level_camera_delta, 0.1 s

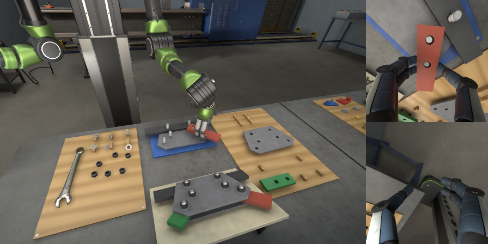R -722 430 448, 0 100 0, -78 0 62, 55, tips 0 -37 146, 12 35 146, -12 35 146. L 105 484 533, 1 100 0, 49 0 87, 33, tips 0 25 145, 12 -25 146, -12 -25 146. Base. Camera 537, 2 63 77, 100 -4 0

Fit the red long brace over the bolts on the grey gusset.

R500500500500500500501t500500500i500500501m500500500 L500503499500500500485t500458477i500539480m500539480 B500500500
